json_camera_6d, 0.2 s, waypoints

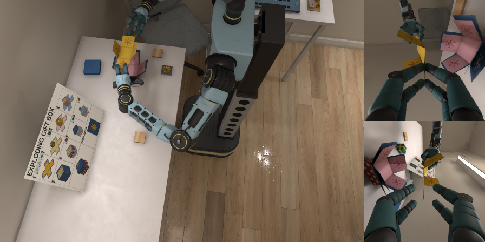R -249 -456 1374, -40 88 -25, 1 -27 -96, 32, tips 18 -24 131, 19 24 131, -19 24 131, -19 -24 131. L -287 -260 1300, -19 -83 52, -4 54 84, 0, tips 18 6 130, 19 -5 130, -19 -6 130, -19 5 130. Base. Camera 2118, 2 -37 -93
{"right": {"position": [-0.249, -0.456, 1.374], "rotation": [0.918, 0.385, -0.097, 0.011, -0.269, -0.963], "gripper": 0.032, "thumb": [0.018, -0.024, 0.131], "index": [0.019, 0.024, 0.131], "middle": [-0.019, 0.024, 0.131], "ring": [-0.019, -0.024, 0.131]}, "left": {"position": [-0.287, -0.260, 1.300], "rotation": [0.980, -0.145, 0.134, -0.035, 0.538, 0.842], "gripper": 0.000, "thumb": [0.018, 0.006, 0.130], "index": [0.019, -0.005, 0.130], "middle": [-0.019, -0.006, 0.130], "ring": [-0.019, 0.005, 0.130]}, "base": [0.000, 0.000, 0.000]}

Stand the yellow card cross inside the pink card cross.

{"right": {"position": [-0.249, -0.456, 1.373], "rotation": [0.917, 0.386, -0.097, 0.011, -0.268, -0.963], "gripper": 0.032, "thumb": [0.018, -0.024, 0.131], "index": [0.019, 0.024, 0.131], "middle": [-0.019, 0.023, 0.131], "ring": [-0.019, -0.024, 0.131]}, "left": {"position": [-0.287, -0.259, 1.300], "rotation": [0.980, -0.146, 0.134, -0.035, 0.538, 0.842], "gripper": 0.000, "thumb": [0.018, -0.005, 0.125], "index": [0.019, 0.013, 0.119], "middle": [-0.019, 0.015, 0.117], "ring": [-0.019, -0.014, 0.119]}, "base": [0.000, 0.000, 0.000]}
